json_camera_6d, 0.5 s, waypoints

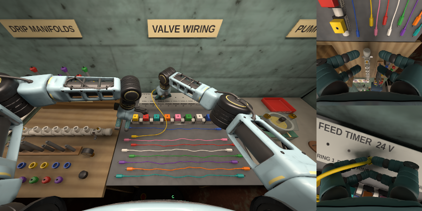R 21 -55 720, -12 41 90, 95 -22 22, 4, tips 19 -9 105, 19 11 107, -19 4 111, -19 -4 111. L -167 80 512, -34 62 71, 0 76 -66, 35, tips 19 25 110, 19 -26 110, -19 -26 110, -19 25 110. Base. Head 0 49. Camera 591, 0 -66 -75
{"right": {"position": [0.021, -0.055, 0.720], "rotation": [-0.293, -0.883, 0.367, 0.949, -0.222, 0.224], "gripper": 0.004, "thumb": [0.019, -0.009, 0.105], "index": [0.019, 0.011, 0.107], "middle": [-0.019, 0.004, 0.111], "ring": [-0.019, -0.004, 0.111]}, "left": {"position": [-0.167, 0.080, 0.512], "rotation": [0.941, 0.223, 0.256, -0.001, 0.756, -0.655], "gripper": 0.035, "thumb": [0.019, 0.025, 0.110], "index": [0.019, -0.026, 0.110], "middle": [-0.019, -0.026, 0.110], "ring": [-0.019, 0.025, 0.110]}, "base": [0.000, 0.000, 0.000], "head": [-0.001, 0.850]}

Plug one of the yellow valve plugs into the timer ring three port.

{"right": {"position": [0.023, -0.060, 0.710], "rotation": [-0.292, -0.877, 0.382, 0.949, -0.218, 0.226], "gripper": 0.000, "thumb": [0.019, 0.005, 0.094], "index": [0.019, -0.012, 0.082], "middle": [-0.019, -0.022, 0.077], "ring": [-0.019, 0.022, 0.077]}, "left": {"position": [-0.167, 0.078, 0.514], "rotation": [0.941, 0.224, 0.255, -0.001, 0.754, -0.656], "gripper": 0.035, "thumb": [0.019, 0.025, 0.110], "index": [0.019, -0.026, 0.110], "middle": [-0.019, -0.025, 0.109], "ring": [-0.019, 0.025, 0.109]}, "base": [0.000, 0.000, 0.000], "head": [-0.002, 0.850]}
